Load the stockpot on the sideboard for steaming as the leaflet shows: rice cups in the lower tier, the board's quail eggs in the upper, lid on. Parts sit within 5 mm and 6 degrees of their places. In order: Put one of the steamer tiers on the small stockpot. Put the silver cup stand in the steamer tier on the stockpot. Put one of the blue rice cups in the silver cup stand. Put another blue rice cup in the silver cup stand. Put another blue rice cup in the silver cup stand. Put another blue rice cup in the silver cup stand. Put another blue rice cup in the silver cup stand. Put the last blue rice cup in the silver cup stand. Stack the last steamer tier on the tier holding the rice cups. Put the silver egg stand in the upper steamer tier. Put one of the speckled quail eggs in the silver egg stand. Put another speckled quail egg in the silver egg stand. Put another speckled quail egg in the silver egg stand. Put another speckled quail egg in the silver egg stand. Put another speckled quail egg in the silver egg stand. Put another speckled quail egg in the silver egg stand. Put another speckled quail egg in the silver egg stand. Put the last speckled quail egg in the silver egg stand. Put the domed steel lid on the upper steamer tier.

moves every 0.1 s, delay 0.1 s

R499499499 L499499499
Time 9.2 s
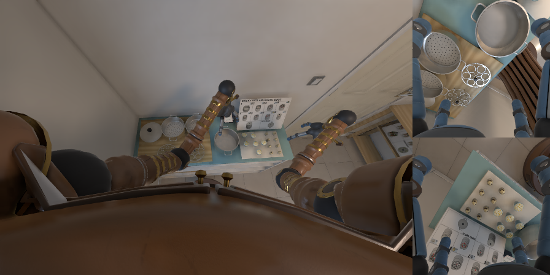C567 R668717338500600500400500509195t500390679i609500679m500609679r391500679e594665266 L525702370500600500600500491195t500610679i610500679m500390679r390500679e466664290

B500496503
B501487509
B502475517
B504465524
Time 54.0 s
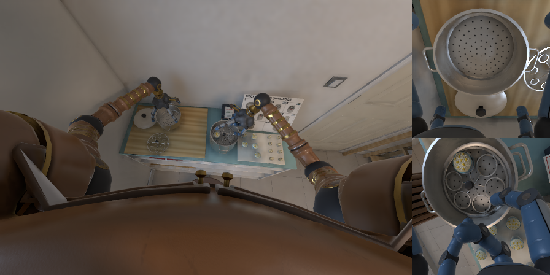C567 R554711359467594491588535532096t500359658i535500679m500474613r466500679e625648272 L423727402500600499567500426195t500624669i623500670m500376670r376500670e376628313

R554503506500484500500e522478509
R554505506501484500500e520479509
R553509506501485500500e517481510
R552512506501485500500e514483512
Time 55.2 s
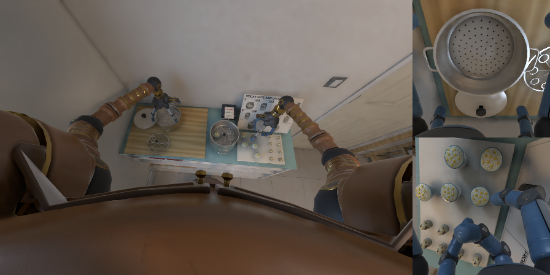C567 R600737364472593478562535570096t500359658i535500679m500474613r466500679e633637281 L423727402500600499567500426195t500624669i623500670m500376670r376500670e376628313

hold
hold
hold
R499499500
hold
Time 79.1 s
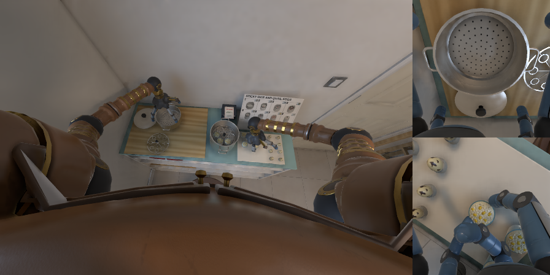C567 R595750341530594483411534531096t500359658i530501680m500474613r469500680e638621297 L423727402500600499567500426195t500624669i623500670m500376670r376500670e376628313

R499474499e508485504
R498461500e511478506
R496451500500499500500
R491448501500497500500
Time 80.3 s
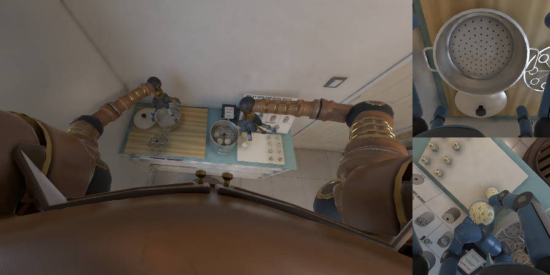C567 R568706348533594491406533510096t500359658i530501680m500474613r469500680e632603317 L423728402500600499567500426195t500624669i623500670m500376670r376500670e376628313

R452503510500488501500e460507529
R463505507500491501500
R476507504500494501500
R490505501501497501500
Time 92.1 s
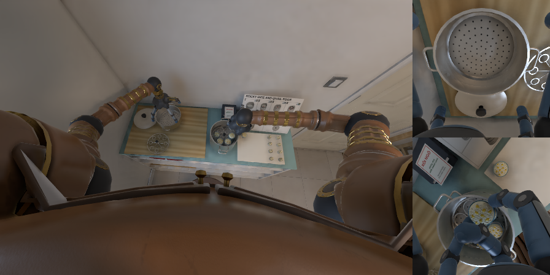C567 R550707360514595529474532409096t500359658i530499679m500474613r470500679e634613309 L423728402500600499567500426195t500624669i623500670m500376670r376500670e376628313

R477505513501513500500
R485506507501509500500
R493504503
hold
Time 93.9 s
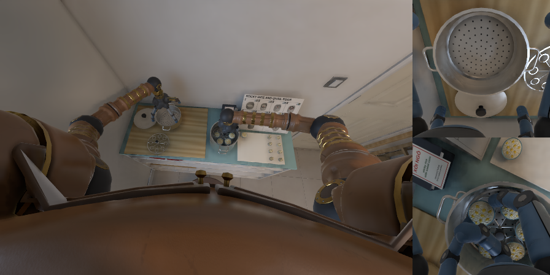C567 R541725365519595527459532415096t500359658i530499679m500474613r470500679e621625311 L423728402500600499567500426195t500624669i623500670m500376670r376500670e377628313

R501513498
R500510498
hold
R501500499
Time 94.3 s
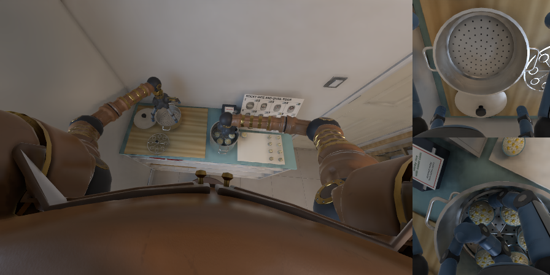C567 R541730365519594527459532415096t500359658i531499679m500474613r470500679e619627311 L423728402500600499567500426195t500624669i623500670m500376670r376500670e376628313

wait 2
Ri503500500r497500500
Ri506500500r494500500
Ri507500500r493500500
Rr495500500
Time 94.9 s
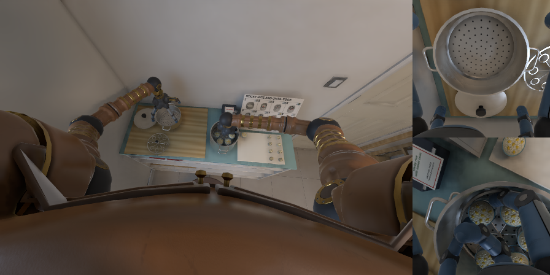C567 R541730365519594527459532415096t500359658i534499679m500474613r466500679e619627310 L423728402500600499567500426195t500624669i623500670m500376670r376500670e376628313

R501500499i501500500r499500500
Ri498501500r502500500
Ri496501500
hold
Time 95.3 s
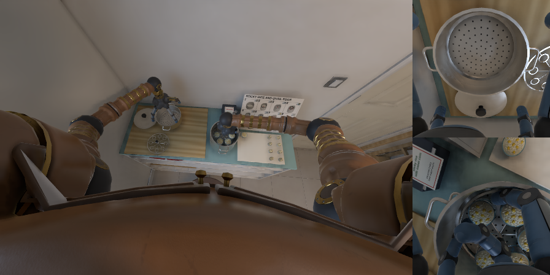C567 R541730365519594527459532415096t500359658i535500679m500474613r465500679e619627310 L423728402500600499567500426195t500624669i623500670m500376670r376500670e377628313

Ri499500500
hold
Ri501500500
hold
R501497499
R501487499
R502476499500502500500
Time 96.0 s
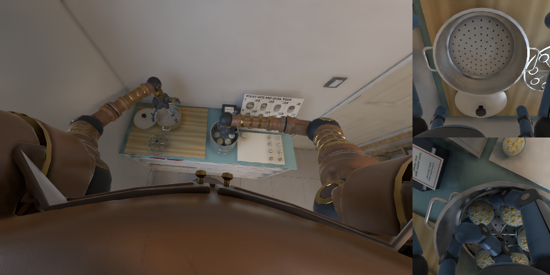C567 R541729365519594527459532415096t500359658i535500679m500474613r465500679e620626311 L423728402500600499567500426195t500624669i623500670m500376670r376500670e377628313

R503465499500507500500
R505460500500511500500
R507469501499515500500
R508483501499518500500
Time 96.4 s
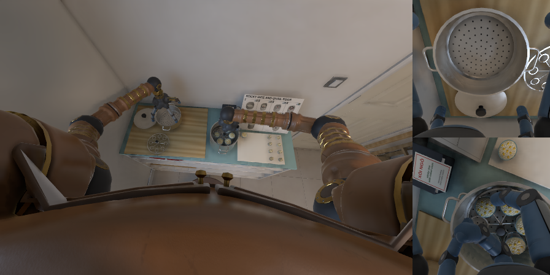C567 R543714366521595525449532420096t500359658i535500679m500474613r465500679e623623311 L423728402500600499567499426195t500624669i623500670m500376670r376500670e377628313

R508493501499519500500
R509497501499519500500
R509500500500518501500
R509500500500518501500
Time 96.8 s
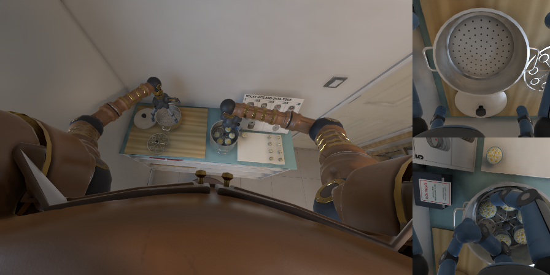C567 R546711366526595516428531438096t500359658i535500679m500474613r465500679e621628308 L423728402500600499567499426195t500624669i623500670m500376670r376500670e377628313

R509500500500518500500
R509499500500518500500
R508499501500518500500
R508499501500518500500
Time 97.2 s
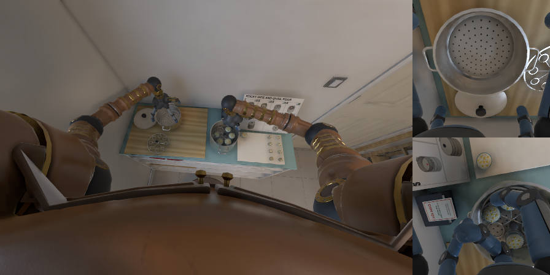C567 R550711366529595509413530460096t500359658i535500679m500474613r465500679e618633306 L423728402500600499567500426195t500624669i623500670m500376670r376500670e376628313

R508500500500518501500
R509500501501518501500
R509499500501518500500
R509499500500518500500
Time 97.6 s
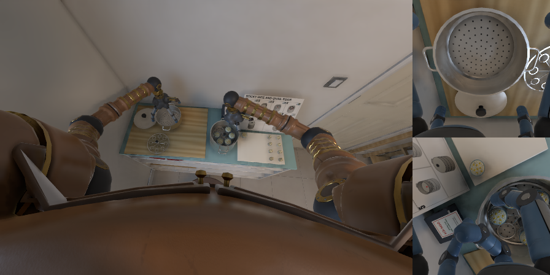C567 R553711367529596501405528486096t500359658i535500679m500474613r465500679e616637303 L423728402500600499567500426195t500624669i623500670m500376670r376500670e377628313

R509500500500518501500e496505499
R509500501501518501500e502496504
R510499501501518500500e504491507
R510499501500518500500e505489508
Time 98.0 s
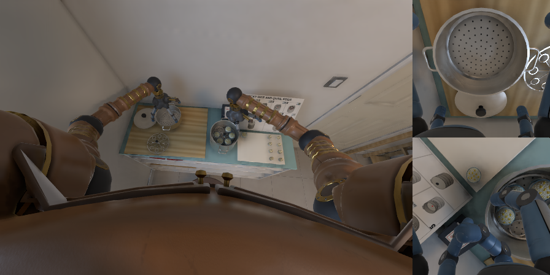C567 R557711367527596494405528513096t500359658i535500679m500474613r465500679e617636303 L423727402500600499567500426195t500624669i623500670m500376670r376500670e376628313

R509500500500518501500e503494504
R509499500501518501500e504494503
R509499500501518501500e506492504
R510499501501518501500e503497502
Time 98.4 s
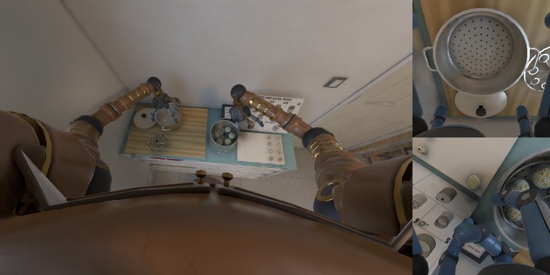C567 R560711367524596488411527536096t500359658i535500679m500474613r465500679e619634303 L423728402500600499567500426195t500624669i623500670m500376670r376500670e376628313

R509499500500518501500e501500499
R509499500500518501500e504494503
R509500500501518500500e505494502
R510500500501518500500
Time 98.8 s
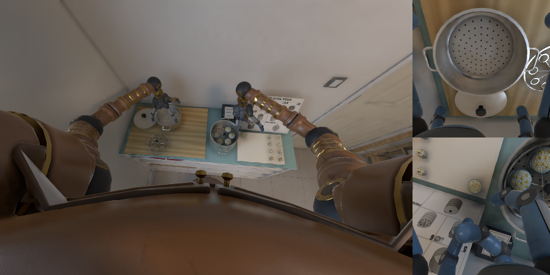C567 R564711368518597482426526562096t500359658i535500679m500474613r465500679e622632303 L423727402500600499567500426195t500624669i623500670m500376670r376500670e376628313

R509499500501518501500
R509499500501518501500
R509499499501518500500
R510499500501518500500
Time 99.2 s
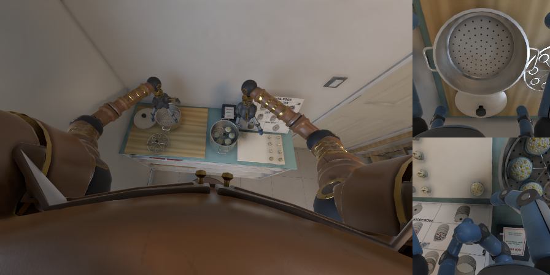C567 R568711369512597479446524581096t500359658i535500679m500474613r465500679e622636299 L423727402500600499567500426195t500624669i623500670m500376670r376500670e376628313

R509500500501518500500
R509501500501518500500
R509502500501518500500e499504495
R509503500501518500500
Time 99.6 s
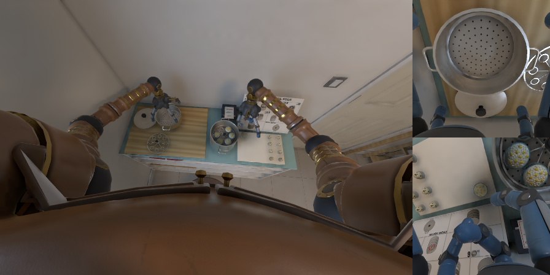C567 R571711369506597478471523593096t500359658i535500679m500474613r465500679e622639294 L423727402500600499567500426195t500624669i623500670m500376670r376500670e376628313

R509506500501518499500
R509510499501518499500
R508517499501518500500
R508524500501517500500
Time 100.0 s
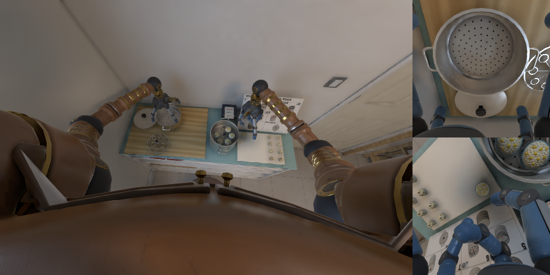C567 R575715370500598478498522597096t500359658i535500679m500474613r465500679e620643290 L423728402500600499567500426195t500624669i623500670m500376670r376500670e376628313

R507536500501514500500
R506544499501511499500e489509497
R504539499501506499500
R501527499
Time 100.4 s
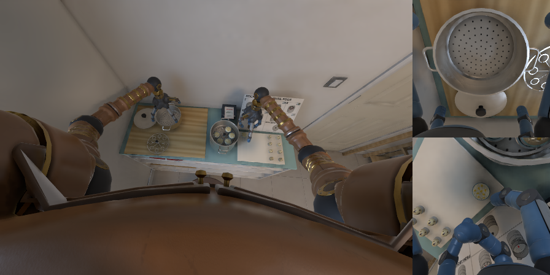C567 R577732370496598478518522596096t500359658i535500679m500474613r465500679e615648288 L423728402500600499567500426195t500624669i623500670m500376670r376500670e376628313

R500513498501500500500
R500503498
hold
hold
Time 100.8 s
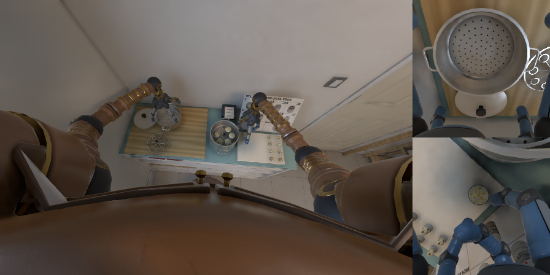C567 R577737370496598479518522596096t500359658i535500679m500474613r465500679e614649287 L423728402500600499567500426195t500624669i623500670m500376670r376500670e376628313

R500508495
R498517491
R497524487
R498525486
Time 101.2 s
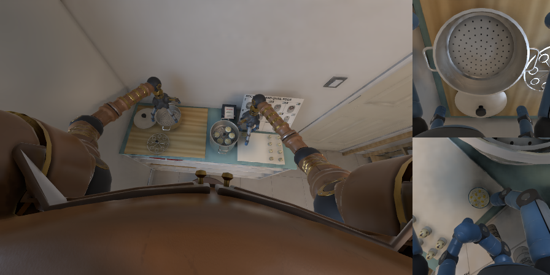C567 R577741368496598479518522596096t500359658i535500679m500474613r465500679e613650286 L423728402500600499567500426195t500624669i623500670m500376670r376500670e376628313

R499520489
R499513493e498501500
R500506497
hold
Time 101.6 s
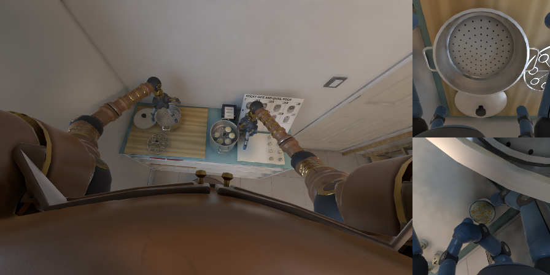C567 R576750364496598479518521596096t500359658i535500679m500474613r465500679e611653283 L423727402500600499567500426195t500624669i623500670m500376670r376500670e376628313

hold
hold
Ri495500500r505500500
hold
hold
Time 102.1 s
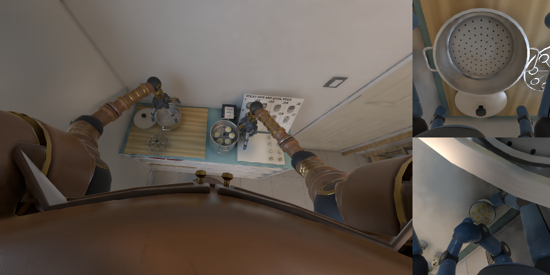C567 R576750364496598479518521596096t500359658i533500679m500474613r467500679e611653283 L423727402500600499567500426195t500624669i623500670m500376670r376500670e376628313

Ri496500499r504500500
Ri494500498r505500499
Ri493500498r507500499
Ri491500497r508500498
Ri490500496r509500497
Ri489500495r510500495
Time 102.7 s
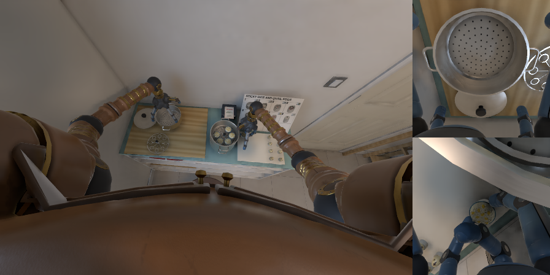C567 R576750364496598479518521596096t500359658i531500680m500474613r469500680e611653283 L423727402500600499567500426195t500624669i623500670m500376670r376500670e376628313

hold
hold
R500497498
R500492498
R501483499
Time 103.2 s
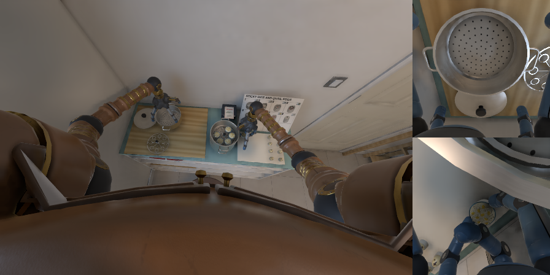C567 R576750364496598479518521596096t500359658i530500679m500474613r469500679e611653283 L423727402500600499567500426195t500624669i623500670m500376670r376500670e376628313

R501472499
R501459499
R500450499e514490503
R500446499500499500500e515488506
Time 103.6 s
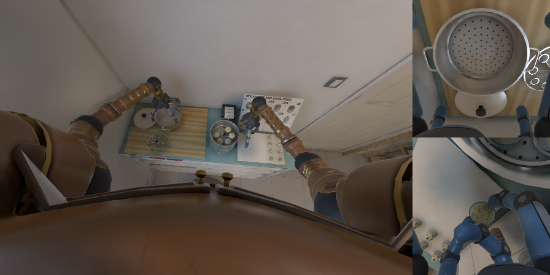C567 R576732364496598480518520596096t500359658i530500679m500474613r469500679e616651281 L423727402500600499567500426195t500624669i623500670m500376670r376500670e376628313

R499446499499497500500e513488509
R497448499499493501500e518479517
R494453499499488501500e528465526
R493467499499484500500e526462530
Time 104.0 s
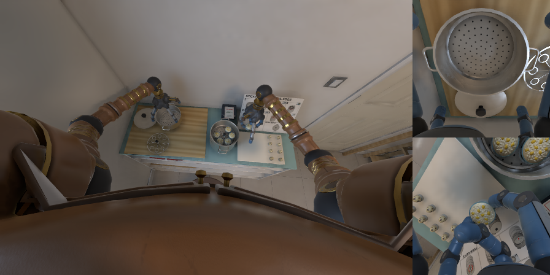C567 R575710364498598480508520598096t500359658i530500679m500474613r469500679e626642285 L423727402500600499567500426195t500624669i623500670m500376670r376500670e376628313

R492483500499482500500e518466529
R491493500499481501500e511471526
R492497499499481501500e505479521
R491499499500481501500
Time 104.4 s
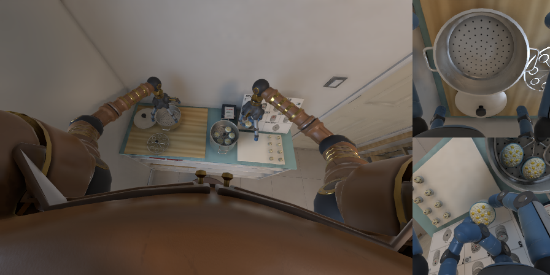C567 R571706364504598480484521596096t500359658i530500679m500474613r469500679e631632293 L423727402500600499567500426195t500624669i623500670m500376670r376500670e376628313

R491499499500482500500
R492499499500482500500
R492499499500482501500
R491499500500482501500
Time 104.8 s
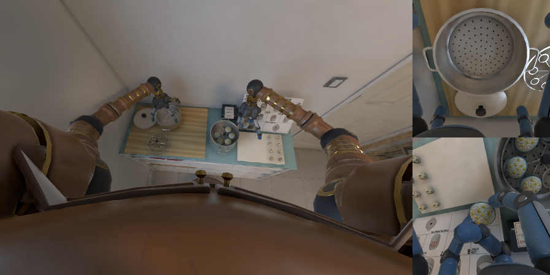C567 R567706364509598482454521586096t500359658i530500679m500474613r469500679e631627300 L423727402500600499567500426195t500624669i623500670m500376670r376500670e376628313

R491499499500481500500
R492499499500481500500e497489514
R492499499501482500500e498489513
R492499499501482500500e497490512
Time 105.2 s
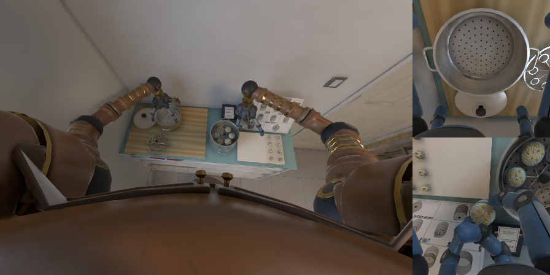C567 R564706365514598486431520570096t500359658i530500679m500474613r469500679e630622304 L423727402500600499567500426195t500624669i623500670m500376670r376500670e376628313

R492499499500482501500
R492499499500482501500
R492499499500482501500
R492499499500481500500
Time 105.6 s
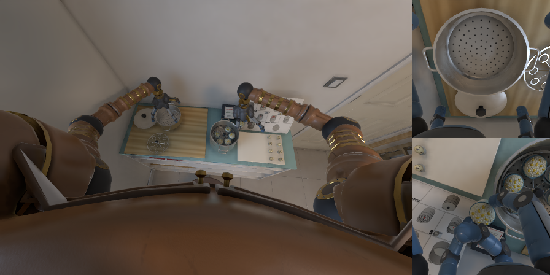C567 R560706365517598490414520548096t500359658i530500679m500474613r469500679e630619308 L423728402500600499567500426195t500624669i623500670m500376670r376500670e376628313

R492499499500481500500
R491499499501482500500
R492499498501482500500
R492499498500482501500e498489511
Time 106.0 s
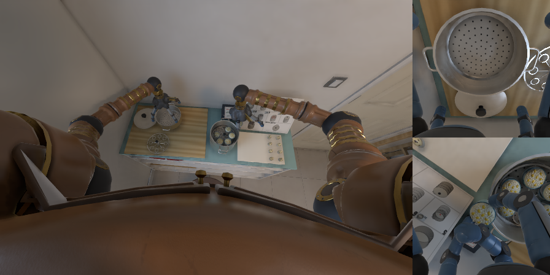C567 R556706365520598496404520522096t500359658i530500679m500474613r469500679e629616312 L423728402500600499567500426195t500624669i623500670m500376670r376500670e376628313

R492499499500482501500e497489511
R492499499500481500500
R493499499500481500500e496499504
R493499499500482501500e497501502
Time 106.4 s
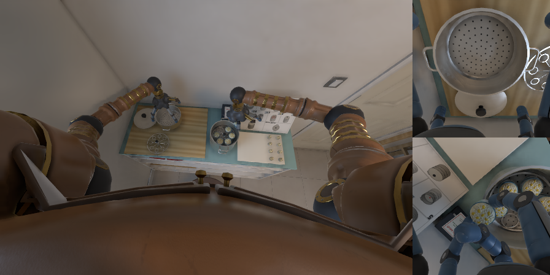C567 R553706365520598501402520493096t500359658i530500679m500474613r469500679e628612315 L423728402500600499567500426195t500624669i623500670m500376670r376500670e376628313

R492499498500482501500
R492499498500482500500
R492499499500482500500
R493499500500482501500
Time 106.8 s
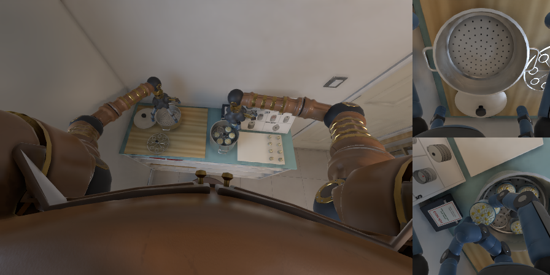C567 R549706365518598506408519466096t500359658i530500679m500474613r469500679e627610317 L423727402500600499567500426195t500624669i623500670m500376670r376500670e376628313

R493499499500481501500
R493499499501481501500
R492499499501482501500
R492499498500482500500
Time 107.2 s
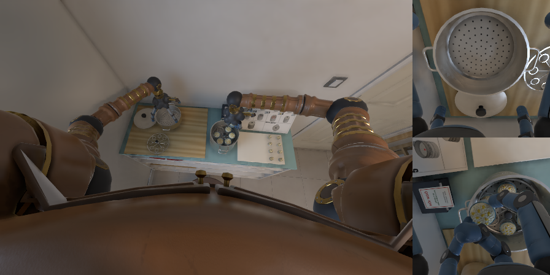C567 R545706366515598512421519441096t500359658i530500679m500474613r469500679e627606319 L423727402500600499567500426195t500624669i623500670m500376670r376500670e376628313

R493499499500482500500
R493499499500482501500
R493499499500481501500
R493499499500481500500
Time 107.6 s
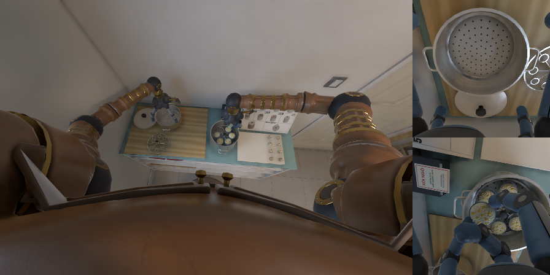C567 R541706366511598515441518421096t500359658i530500679m500474613r469500679e627602322 L423727402500600499567500426195t500624669i623500670m500376670r376500670e376628313

R493499499500482500500
R493499499500482500500
R493498500500482501500e496487508
R492499499500482501500
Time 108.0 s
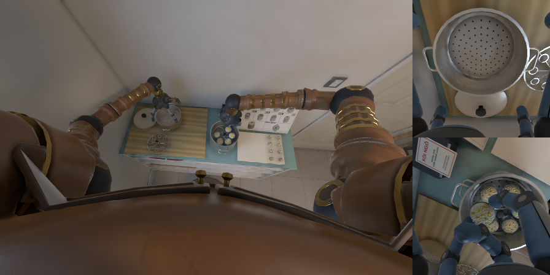C567 R538706366507598517466519408096t500359658i530500679m500474613r469500679e625597325 L423728402500600499567500426195t500624669i623500670m500376670r376500670e376628313

R492499499500482500500
R493499499500481500500
R494499499499481501500
R493499499499482501500
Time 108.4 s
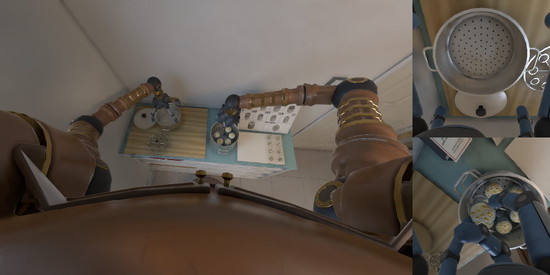C567 R534706366501598518493518402096t500359658i530500679m500474613r469500679e624592328 L423728402500600499567499426195t500624669i623500670m500376670r376500670e377628313

R493499500500482500500
R493500499500482500500
R493501499500482501500
R493501499500482501500
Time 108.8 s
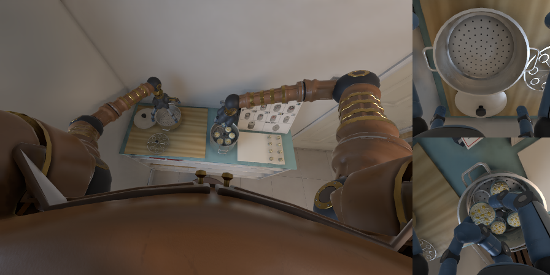C567 R530707367496598517521518404096t500359658i530500679m500474613r469500679e622588331 L423728402500600499567500426195t500624669i623500670m500376670r376500670e376628313

R493502500500482500500
R495504500500486500500
R497506499500491500500
hold
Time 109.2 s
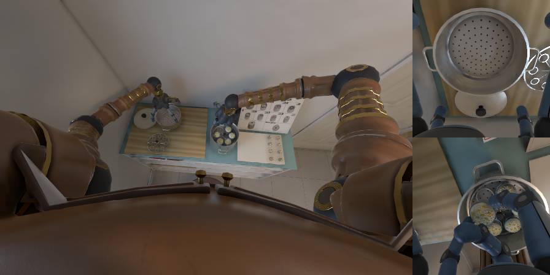C567 R527709367493598516541517411096t500359658i530500679m500474613r469500679e619586333 L423728402500600499567500426195t500624669i623500670m500376670r376500670e377628312

R500500498500499501500
hold
hold
R500509499500500500500 L500508499
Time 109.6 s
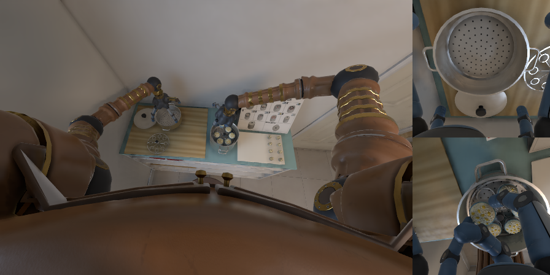C567 R527709367492598516542518411096t500359658i530500679m500474613r469500679e619586333 L423728402500600499567500426195t500624669i623500670m500376670r376500670e376628313

R499521500 L500517499
R499531500 L500525498
R500536499 L500528499e513508505
R501531498 L501524498e512506505
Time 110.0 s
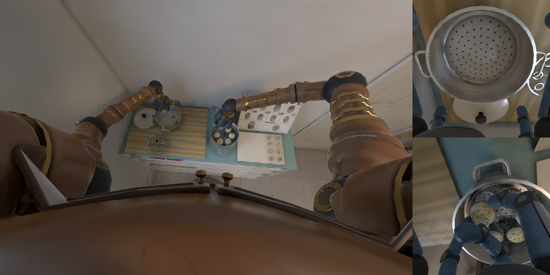C567 R527722367493599515542517411096t500359658i530500679m500474613r469500679e616594332 L423738402500600499567499426195t500624669i623500670m500376670r376500670e381632313

R501521498 L501514498
R501513498 L501505498
R501509498
R501504498
